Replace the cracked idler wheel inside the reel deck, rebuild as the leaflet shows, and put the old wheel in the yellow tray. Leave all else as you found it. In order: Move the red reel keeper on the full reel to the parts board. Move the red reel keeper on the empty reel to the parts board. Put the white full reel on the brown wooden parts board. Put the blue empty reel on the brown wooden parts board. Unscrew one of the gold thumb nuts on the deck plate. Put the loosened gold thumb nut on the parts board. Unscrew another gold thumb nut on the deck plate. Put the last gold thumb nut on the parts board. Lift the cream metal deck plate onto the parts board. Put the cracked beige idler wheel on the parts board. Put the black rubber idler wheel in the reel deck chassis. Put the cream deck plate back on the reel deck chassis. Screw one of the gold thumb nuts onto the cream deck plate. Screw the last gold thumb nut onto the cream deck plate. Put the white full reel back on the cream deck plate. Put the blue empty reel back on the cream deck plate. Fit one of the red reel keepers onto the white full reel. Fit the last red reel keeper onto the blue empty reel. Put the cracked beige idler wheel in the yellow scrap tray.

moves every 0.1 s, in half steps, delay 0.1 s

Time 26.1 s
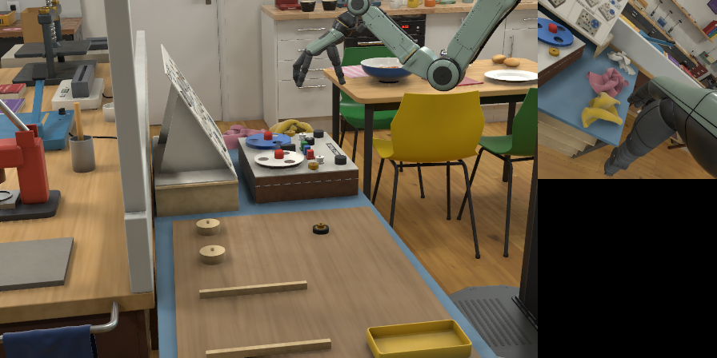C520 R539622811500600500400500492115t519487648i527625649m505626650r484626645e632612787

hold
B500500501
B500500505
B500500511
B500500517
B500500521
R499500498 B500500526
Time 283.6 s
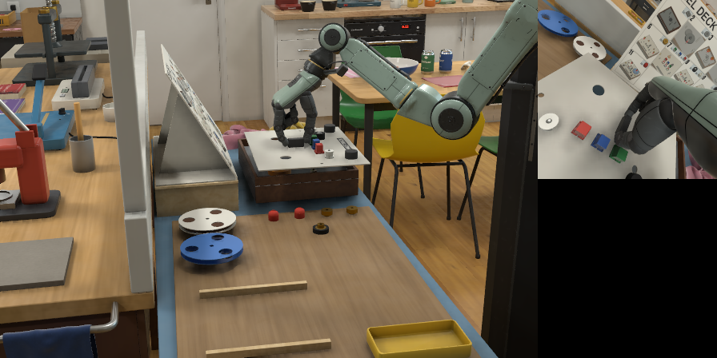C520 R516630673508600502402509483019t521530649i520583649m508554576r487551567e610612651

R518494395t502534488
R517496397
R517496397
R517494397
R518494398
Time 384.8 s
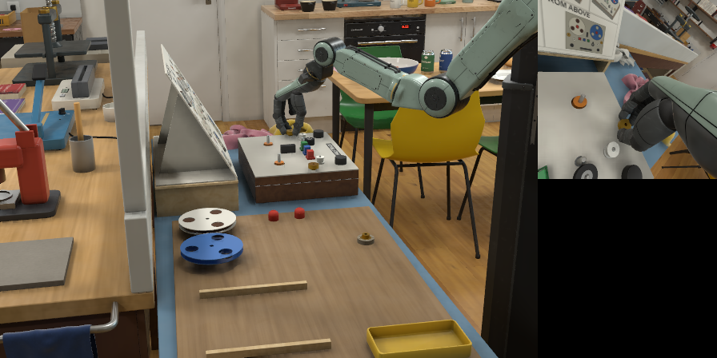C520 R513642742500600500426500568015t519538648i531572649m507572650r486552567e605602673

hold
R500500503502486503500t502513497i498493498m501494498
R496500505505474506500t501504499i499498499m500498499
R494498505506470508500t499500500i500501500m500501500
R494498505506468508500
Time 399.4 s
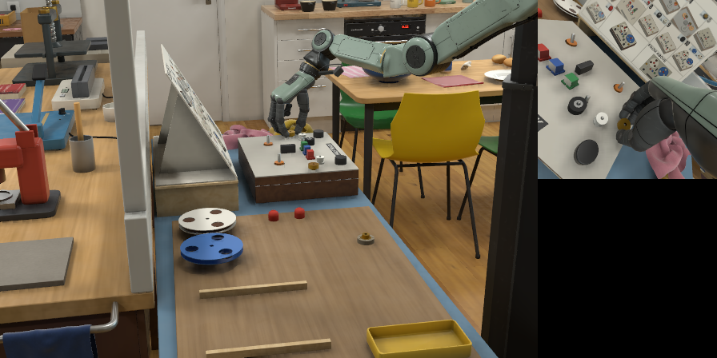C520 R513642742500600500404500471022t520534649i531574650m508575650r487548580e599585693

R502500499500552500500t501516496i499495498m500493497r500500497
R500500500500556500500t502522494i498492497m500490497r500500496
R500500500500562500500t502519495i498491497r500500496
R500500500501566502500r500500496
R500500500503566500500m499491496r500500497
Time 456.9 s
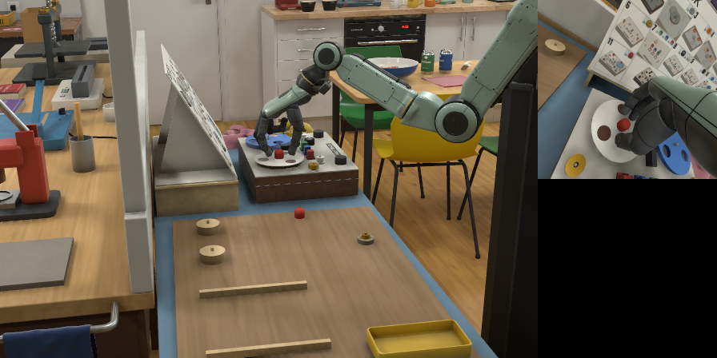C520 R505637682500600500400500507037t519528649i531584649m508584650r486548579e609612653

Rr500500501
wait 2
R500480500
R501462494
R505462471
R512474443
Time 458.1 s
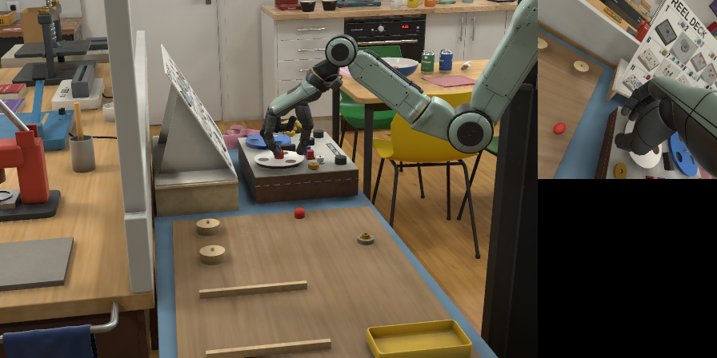C520 R511631654500600501400500508037t519528649i531584649m508584650r486548579e615616641

R516550415
R514564426
R513568437
R508558451
R507544467
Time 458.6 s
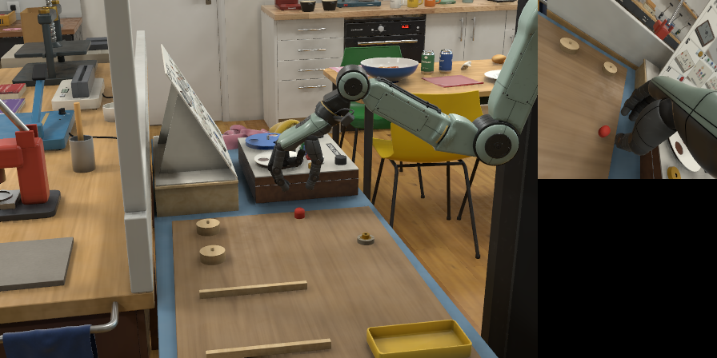C520 R515647634500600501400500508037t519528649i531584649m508584650r486548579e626620635

R505524484
hold
hold
hold
R500500500
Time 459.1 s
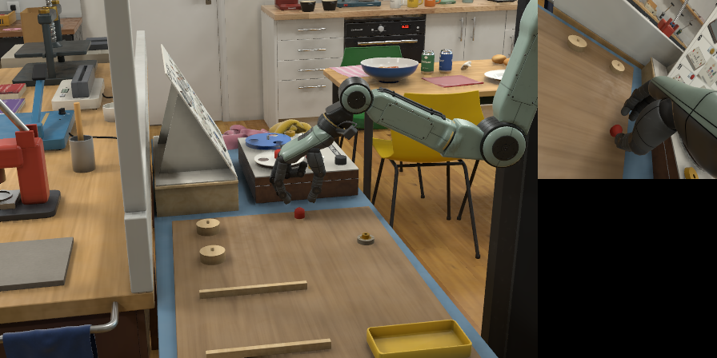C520 R516650632500600500400500508037t519528649i531584649m508584650r486548579e627621634

R500510500
R501526502
R502534503t500503500i500498500m500497500
R501534502t500507500i500495500m500494500
R502528499t500510500i500492500m500491500
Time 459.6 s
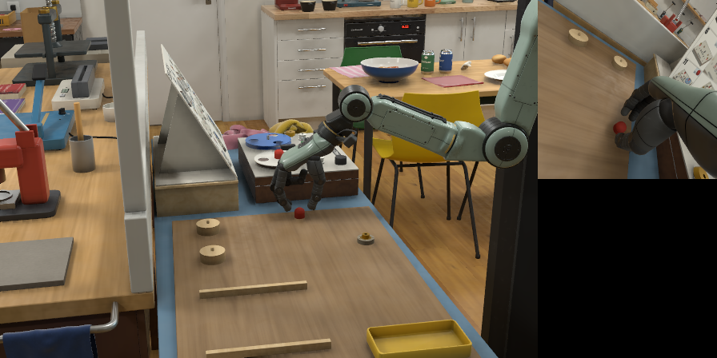C520 R516657633500600500400500508031t519531649i531581649m508581650r486548579e629621634

R502514499t500511500i500490500m500490500
R500504500t501500500i500499501m501500500
Rt501509497i499498499m500496498r500500499
Rt502522492i499492497m499491496r500500497
Rt503533486i498485494m499484493r500500496
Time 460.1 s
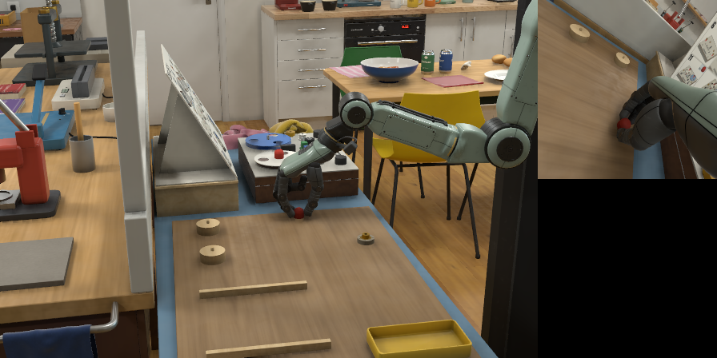C520 R516659633500600500400500508016t520540648i530575649m508575649r486548578e630621634

Rt503530488i498485495r500500496
R500492500i497484494m500485493r500500497
R500478500r500500497
R500460507r500501497
R496440518i498485495r500501497
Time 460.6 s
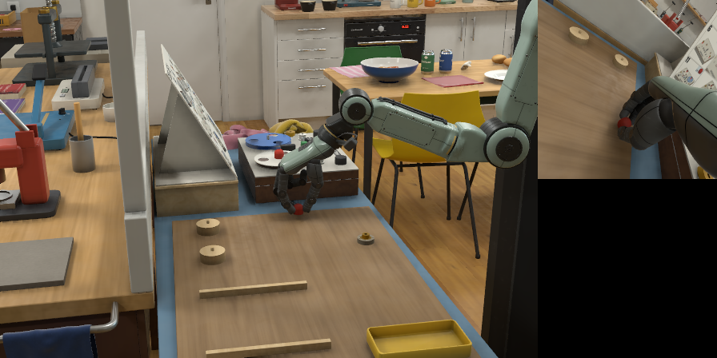C520 R516654633500600500400500508014t520541647i530574649m508574649r486549573e629621634

R494428535500502500500r500501497
R490424553
R487430568499502498500r500501497
R484438578
R481452585502502499500
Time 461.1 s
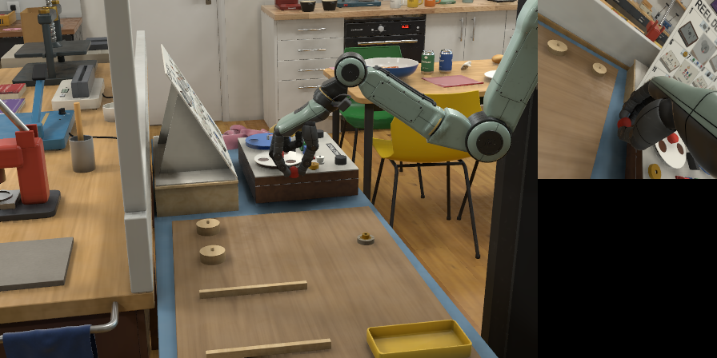C520 R513635649500600500400500509013t520541648i531574649m509574649r486550568e618618639

R481470590502504499500r500502499
R482486595
R482494599500504500500
R481498600
R480500599501504502500
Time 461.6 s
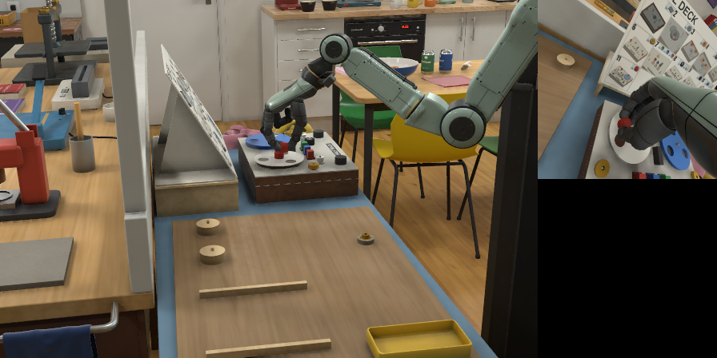C520 R508630673500600500401501512013t520541648i531574649m509574649r486552567e611613648

R481500597
R483498596
R482498599503504500500
R482500599
R481500597501504502500
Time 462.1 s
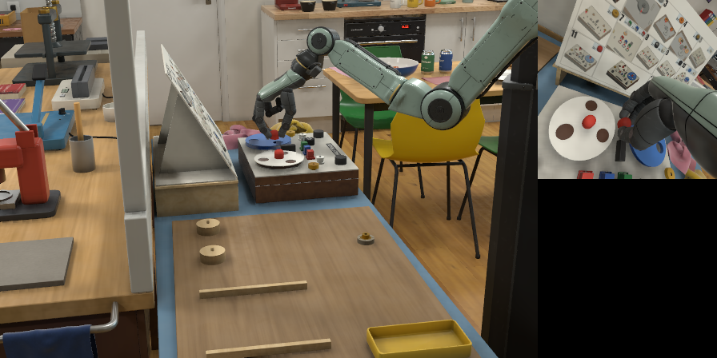C520 R502631703501600500401501515013t520541648i531574649m509574649r486552567e601604664

R481498597
R483504586501504502500
R487516565
R493522538
R498514514
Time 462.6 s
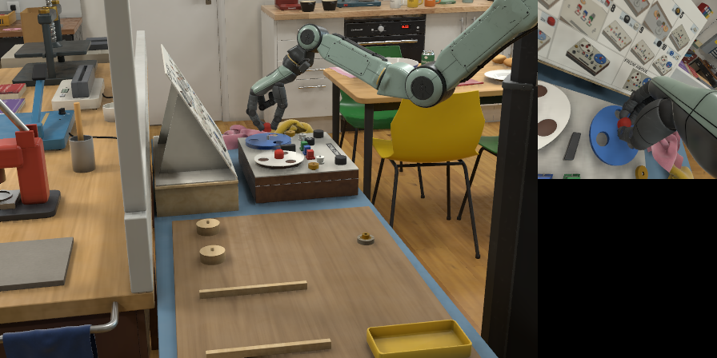C520 R497633724500600499401501517013t520541648i531574649m509574649r486552567e596595675

R499506498
hold
hold
R500500500
hold
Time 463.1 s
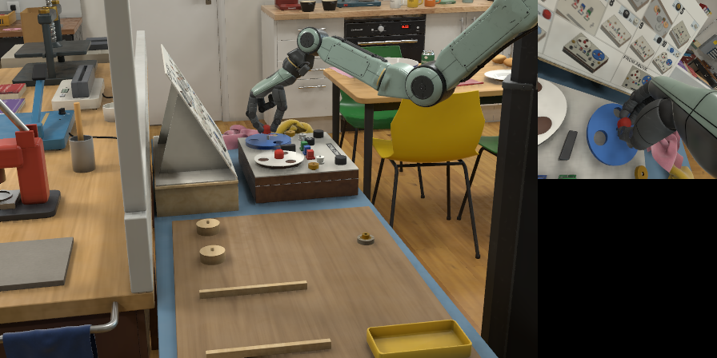C520 R497634724500600500402500517013t520541648i531574649m509574649r486552567e597596675

R502502499
R503506498
R506510498t505529488
R506510498
R504510499
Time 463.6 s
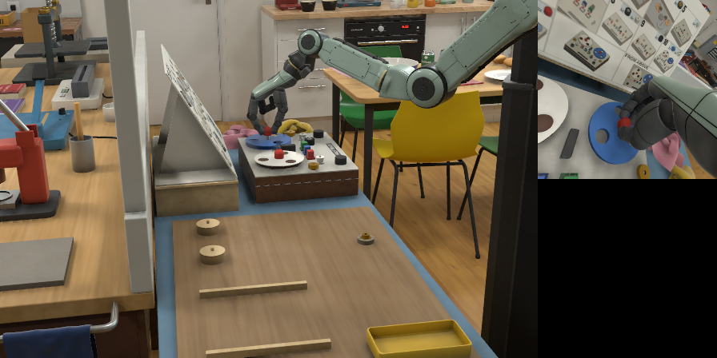C520 R498636723500600500402500517013t520541648i531574649m508574649r486552567e597597674

R502510499
R502514499
R500516497
R500512497
R502506496
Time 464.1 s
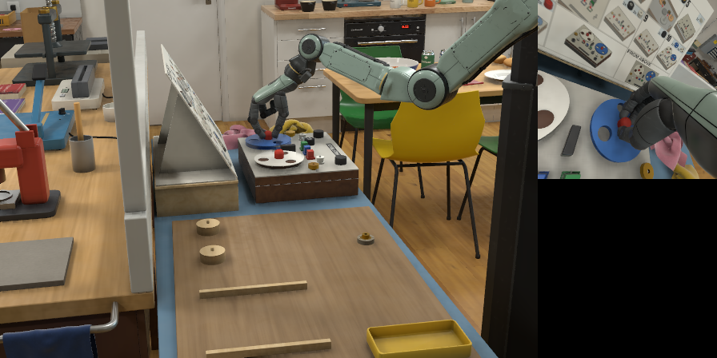C520 R498639724500600500402500517013t520542647i531574649m508574649r486552567e598597674

hold
R500504497
hold
hold
R502502496
R502498496t503523491i498488496m499488495
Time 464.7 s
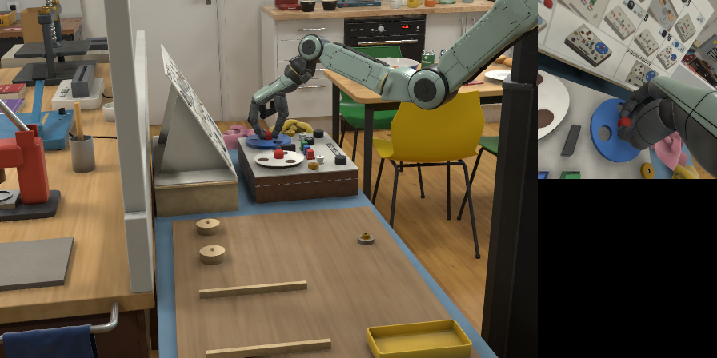C520 R498639724500600500402500517013t520542647i531575649m508574649r486552567e598597674

Rt501509497i499495498m500495498
Rt500499500i499500500m501500500
Ri500501500m500501500
Rt500499500
Rt500499500i500500499
Rt500497500i500502500m500501499
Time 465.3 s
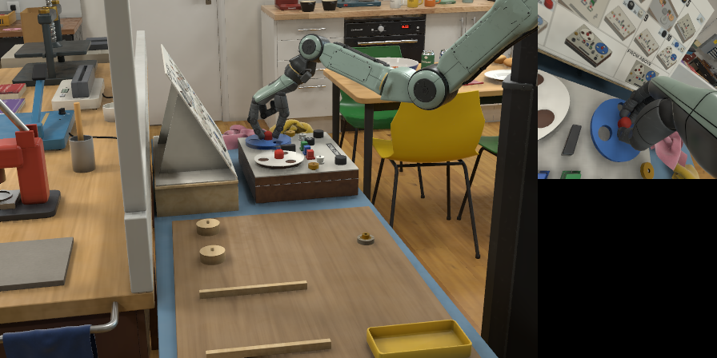C520 R499639723500600500402500517018t520540647i531577649m508576649r486552567e598597674

Rt500492500i500506500m501506499r500499503
Rt500491501i499509501m500509500r500498506
Rt500493501i499506501m500509501r500499506
Rt500496501i500501500m500503501r500499507
Ri500498500m500499501r500499506
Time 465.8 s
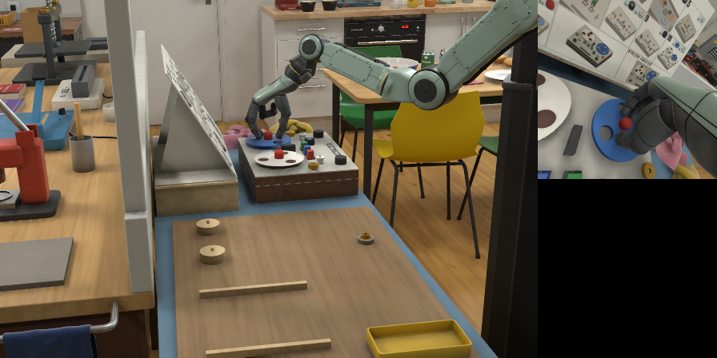C520 R499639723500600500402500517037t520530648i531585650m508586649r486550574e598598674

Rr500498505
Rt500499500
hold
R500496500t500498500i500501500m500501500
R500478500t500497500i500503500m500503500
R500458500t500497500
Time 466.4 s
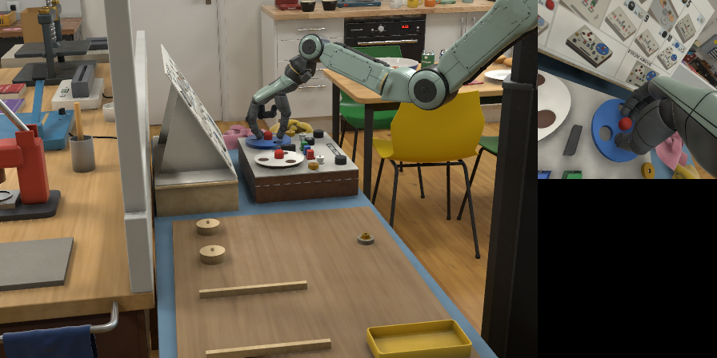C520 R499638723500600500402500517038t520528649i531584650m508585650r486548579e598597674

R500450500i500502500
R500454500i500501500
R500472500
R500490500
hold
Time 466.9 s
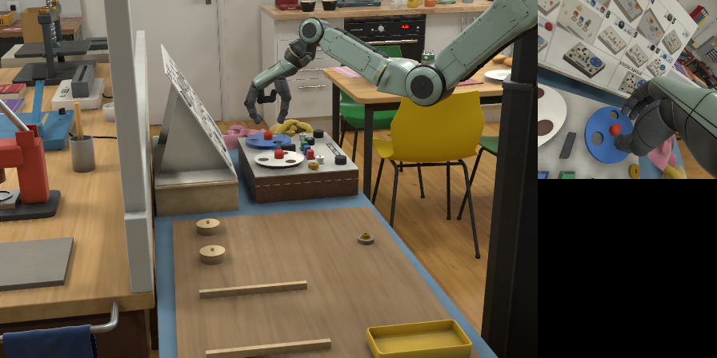C520 R498627723500600500402500517042t519525649i531587650m508587650r486548579e596595675

hold
Rt500499500i500502500
Rt500492501i498510502m499491496
Rt500479502i495524502m498474477
Rt500469500i494531499m499467453
Rt500471497i493526496m501477453
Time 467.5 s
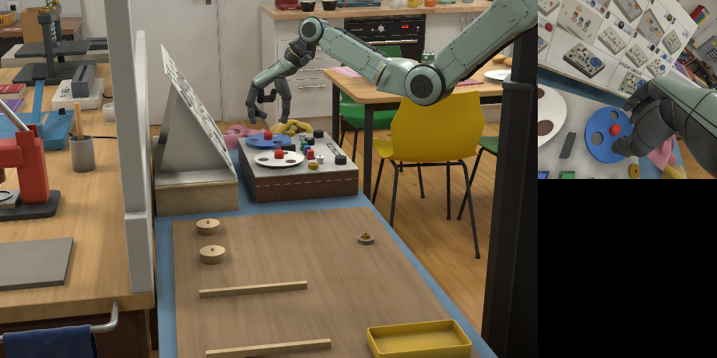C520 R498627723500600500402500517061t519505651i526611652m506559623r486548579e596595675

Ri493514497m501494468
Rm501500486
Rm500500494
hold
R502500496t500507502i500498501m500500499
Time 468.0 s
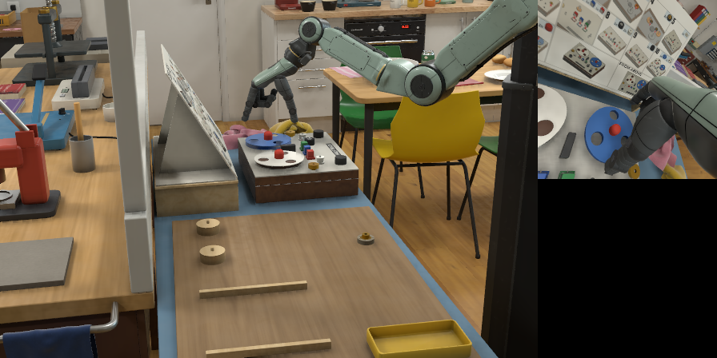C520 R498627723500600500402500517082t519487647i519624649m508552590r486548579e596595675

R510500477500498500500t500510501i500495501
R519502453500494500500t500513501i500492501
R528506428500492500500t500511500i500491500
R536508412500490500500t500510500i500491500
R538508405500488500500t500510499i500491500
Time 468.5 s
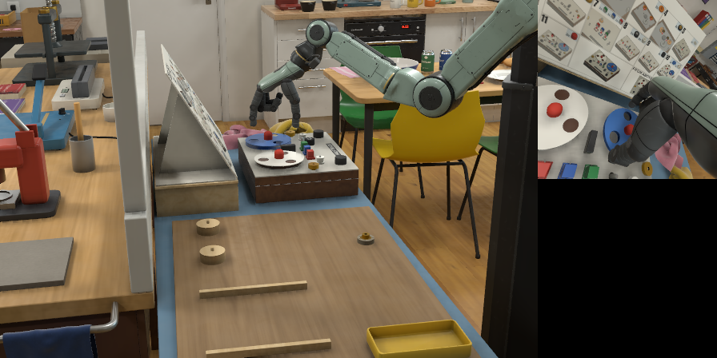C520 R504628708499600501401499512059t519504649i520612650m508552590r486548579e603604667

R539508402497488500500t501510495i500490500
R539508402497488500500t501511487i500489495
R537510404497488500500t502511482i500489489
R539510402499488498500t501506487i501491485
R539508402500488500500t501505493i502492486
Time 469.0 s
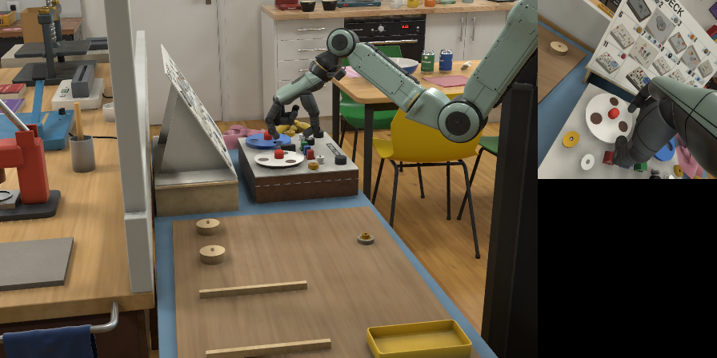C520 R515631682498600500400498501032t521522631i520593639m508552590r486548579e615614653

R539508402497488500500t501507498i502492492
R539508402497488500500t501510499i502491497
R537510404497488500500t500508499
R537514404499488498500i501495500
R537520404500488500500t500500499i500495500
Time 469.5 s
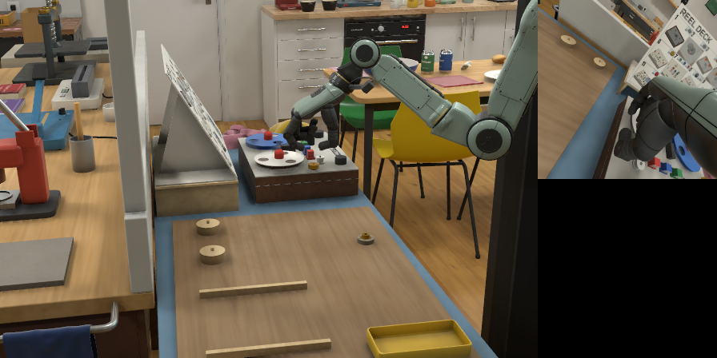C520 R526633655498600500401498490016t522532629i523582631m508552590r486548579e628620642

R537526404498488501500t500499500
R537530407497490500500t500501500
R536532409497490500500t500499500i500498499
R536534409498488501500t501506498i501493497m500500498r500500498
R536534409498488501500t500502500i500500499m500500499r500500501
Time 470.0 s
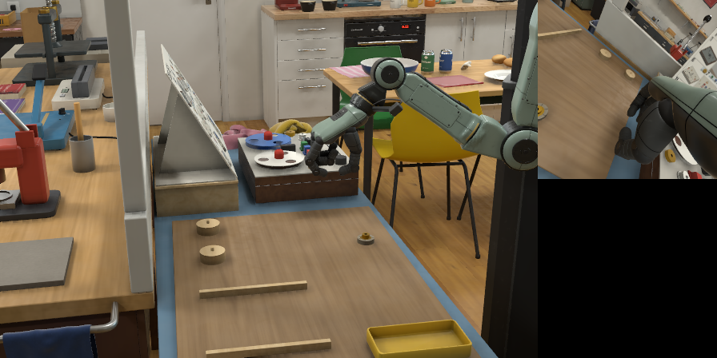C520 R537641629497600500402497479012t522533628i524576630m508552589r486548579e644624635

R536532409498490501500t500504499i500497499m500500499r500500499
R536534409498490501500t500499501i500504502m500500501r500500501
R535534411497488500500i500503501r500500501
R533532415497490500500
R525530433498492501500
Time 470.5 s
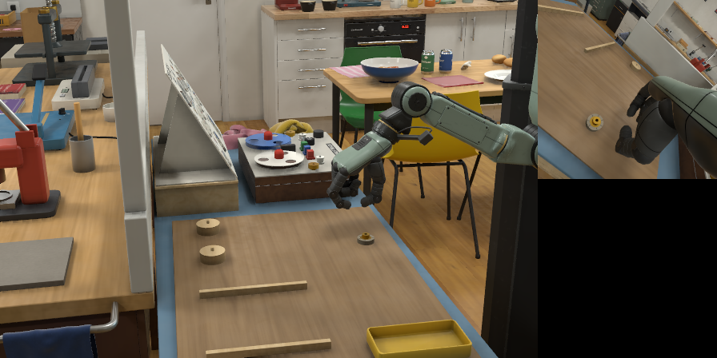C520 R547650604496600499405496470011t522535628i524578630m508552589r486548580e655624634

R519528455498494501500
R510516477
R502506493
hold
hold
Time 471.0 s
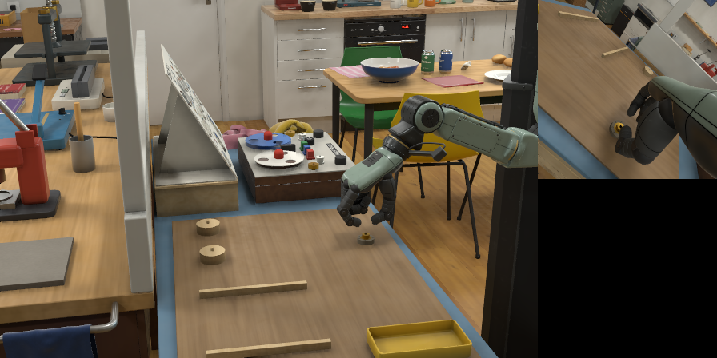C520 R549654598496600499406496467012t522535628i524578630m508552589r486548580e658624635

hold
hold
R501516502
R500530503
R500534503500498500500
R500530500
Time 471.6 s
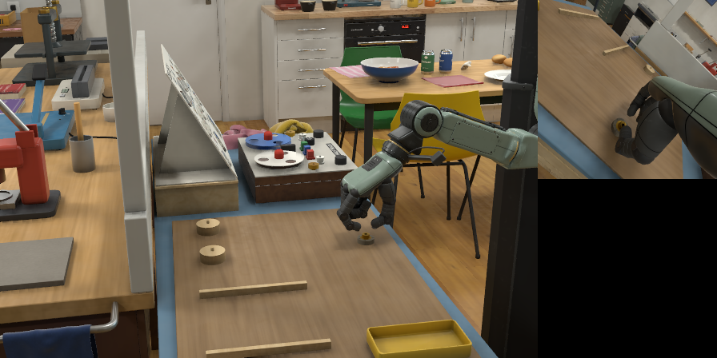C520 R549659598496600499406496467012t522535628i524579630m508552589r486548580e659624635

R500518500
hold
hold
Rt500501500i500499500
Rt500505500i500496500
Ri500496500
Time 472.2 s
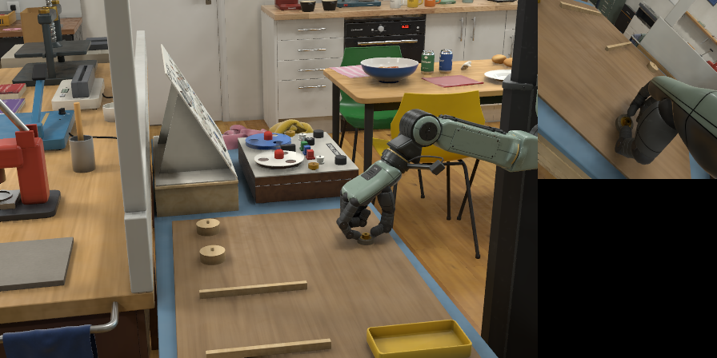C520 R549662598496600499406496467010t523536628i524577630m508552589r486548580e659624635

Ri500496500
Ri501496500
Ri501495500
Ri500495500
Rt500503500i500501500
Rt500501499i500498499m500500499r500500499
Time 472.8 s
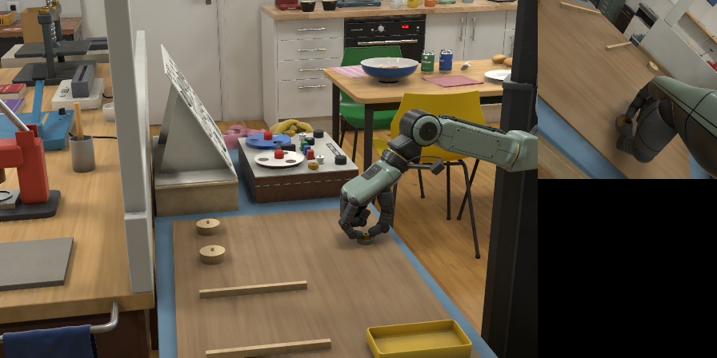C520 R549662598496600498406496467003t522539628i524571631m508552589r486548580e659624635

Rt500505497i501494497m500500496r500500496
Rt501507496i502490495
Ri502492496m500500496r500500496
Rt501508497i501492497m500500496r500500497
Rm500500496r500500497
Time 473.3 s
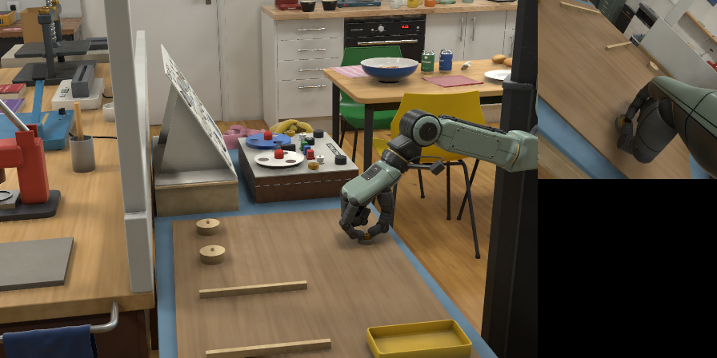C520 R549662598496600499406496467001t522541627i525569629m508553584r486548575e659624635

Rt501509497m500500496r500501497
Rm500500496r500501497
R500500500
R500490500m500500497r500501497
R500476497
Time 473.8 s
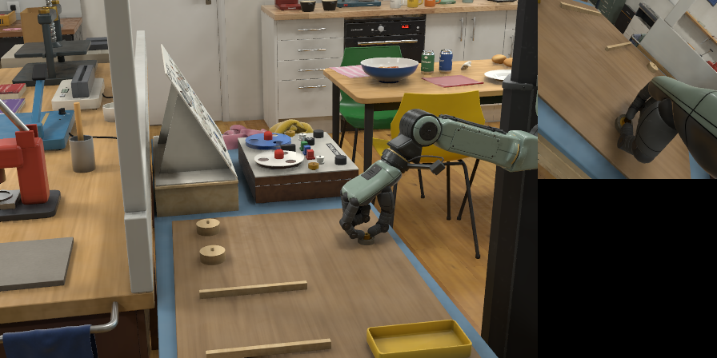C520 R549662598496600499406496466001t522541628i524569630m508553578r486549571e659624635

R500458480m500501498r500501498
R501448459500496500500
R505464431500492500500m500501499r500502499
R507486407500488500500
R506498395500488500500
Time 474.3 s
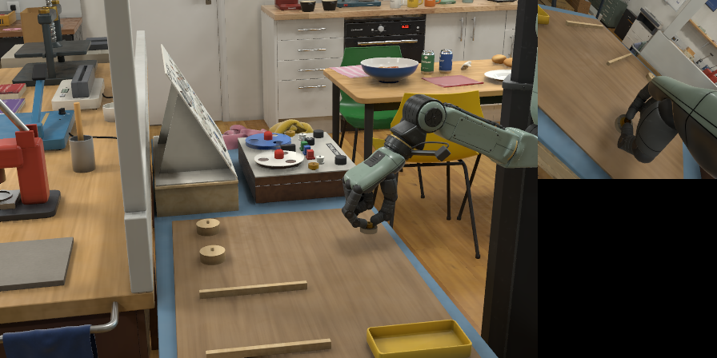C520 R550652586496600499407495463001t522541628i524569630m508554576r486552568e653624633

R506498395499488498500
R507498397499488498500
R506498395497488500500
R506498395497486500500
R507498394497486500500
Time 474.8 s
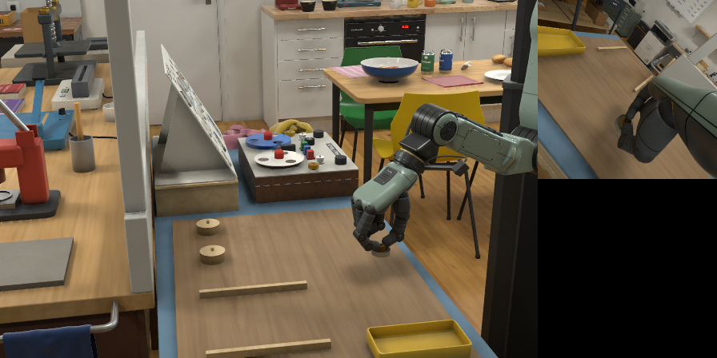C520 R552652560496600499412496453001t522541628i524569630m508554576r486552568e644623627

R507498397498488501500
R507498397500488500500
R506498395499488498500
R506498395497488500500
R507498397498488501500
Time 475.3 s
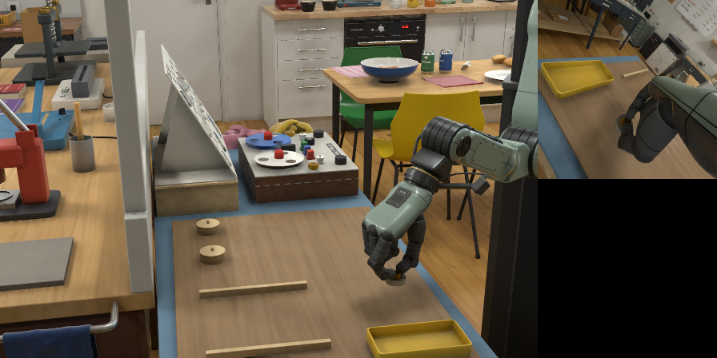C520 R554651527497600498419497442001t522541628i524569630m508554576r486552568e632619609

R507498397498488501500
R505498398497488500500
R504498404497488500500
R505498421497490500500
R504498442498492501500
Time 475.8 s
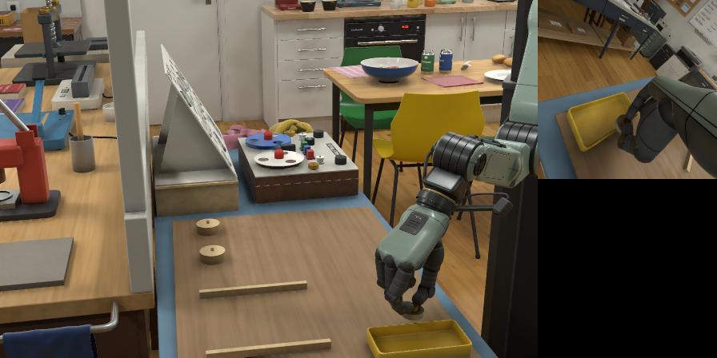C520 R556651500497600498426497433001t522541628i524570630m508554576r486552568e625611592

R501498472
R500498493
R498500501497500500500
hold
R498504501
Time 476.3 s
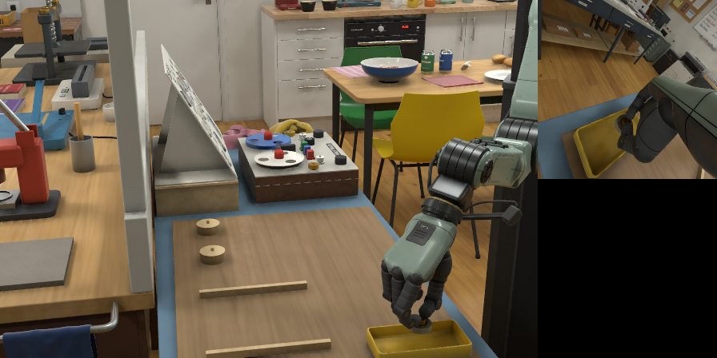C520 R557651494497600497427496431001t522541628i524570630m508554576r486552568e624609590

R500518503
R500534507
R499536508
R499530506
R500524503
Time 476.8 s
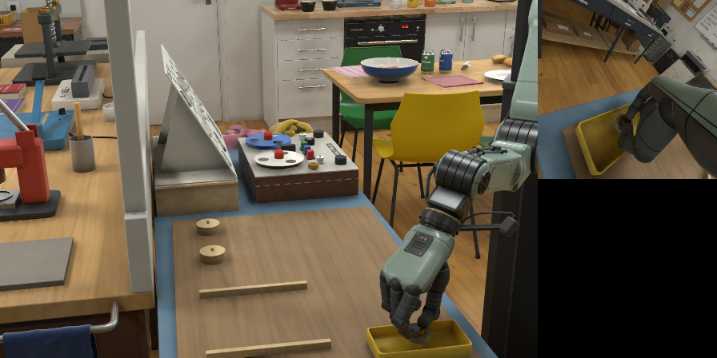C520 R556657495497600497427496431001t522541628i524570630m508554576r486552568e625610591

R500518500t502506497i501494497
R500510500t501502499i501498499
Rt500499500i500501500
hold
Rt500499500
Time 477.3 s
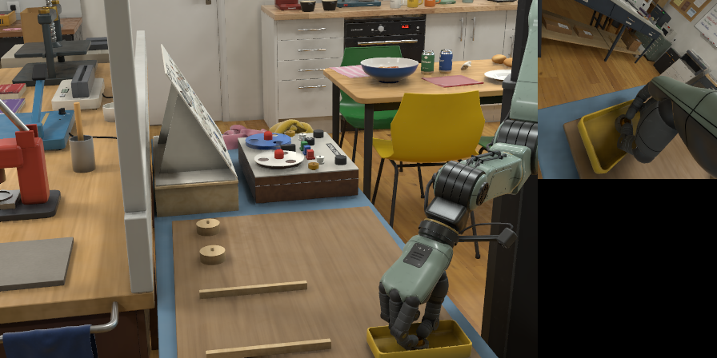C520 R556661495497600497427496431003t522540628i524571631m508554576r486552568e625611592

Rt500499500i500501500
Rt500497500i500503500
Rt500492502i499508500m500499504r500498503
Rt500492502m500499507r500497507
Rt500495500i499504500m500500507r500497508
Rm500500507r500499507
Ri500499500m500500506r500499505
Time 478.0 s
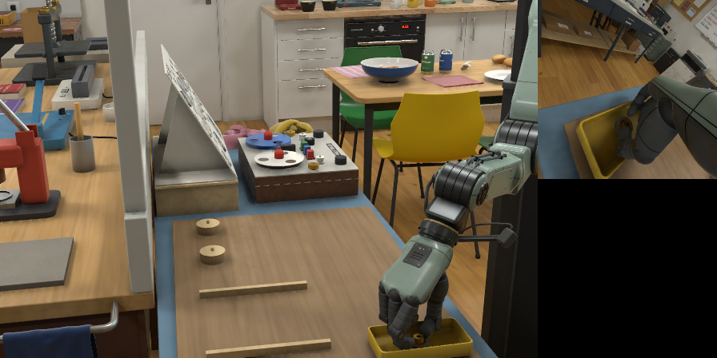C520 R556661495497600497427496432015t522532629i523579631m508553583r486549575e625611592

Rm500499505
hold
Rt501500500r500500501
R500498500t501498500i500503500
R500488500t500497500i499504500
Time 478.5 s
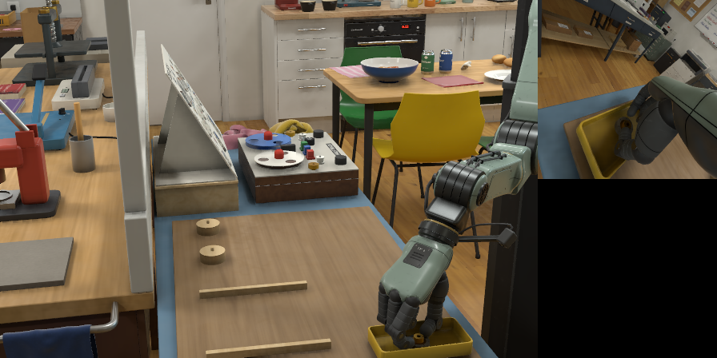C520 R556661495497600497427496432015t523532628i523579631m508552589r486548580e625611592

R500476500t499498500
R500466500
R500458500t500499500i500502499
R501446502t500496500i499505499
R504432505t500492502i499508501
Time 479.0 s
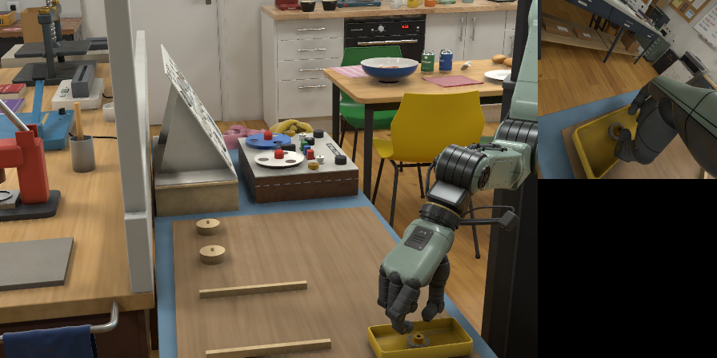C520 R557650495497600497427495432020t522528628i523584630m508552589r486548580e625610591

R512422516t497490507i498510507
R520422530t496489513i498509512m500500501
R528430539t498490515i499507514
R531440544t500494511
R528454537i499504505
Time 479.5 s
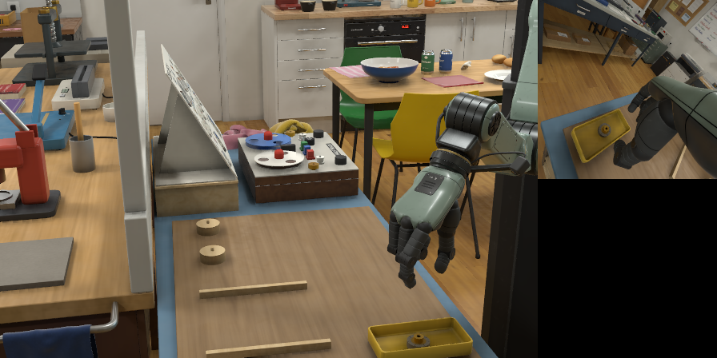C520 R561632502496600496427495432043t519513644i520598645m508552590r486548580e626611593

R521468527
R511484514
Rt500499500
hold
hold
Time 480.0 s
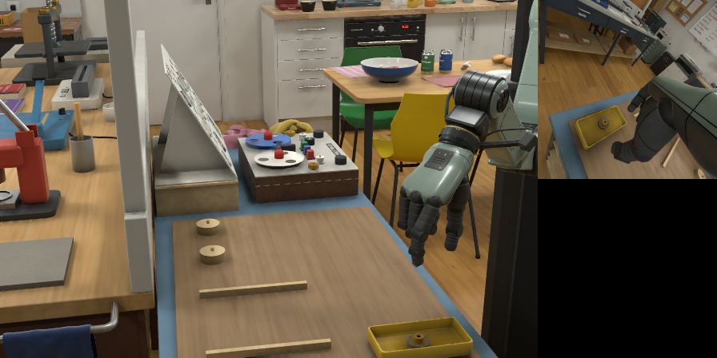C520 R565626507497600497427496431045t520512647i519601648m508552590r486548580e628613595

hold
hold
hold
hold
hold
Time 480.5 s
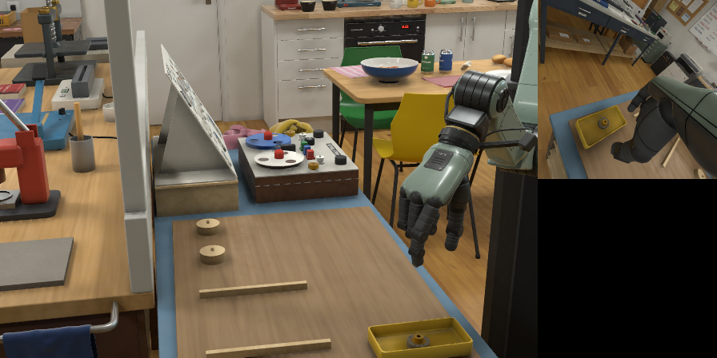C520 R565626507497600497427496431046t520512647i519601648m508552590r486548580e628613595

hold
hold
hold
hold
hold
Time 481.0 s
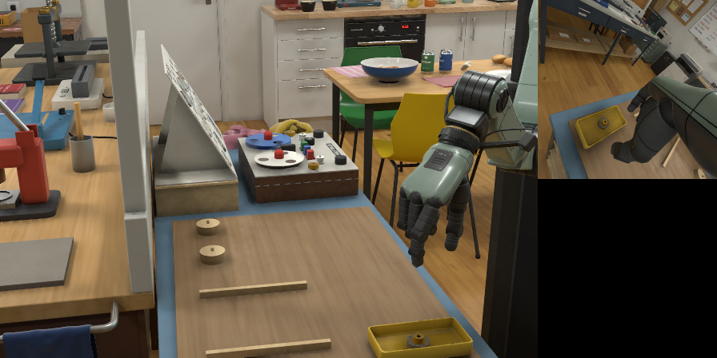C520 R565626507497600497427496431046t520512647i519601648m508552590r486548580e628613595

done
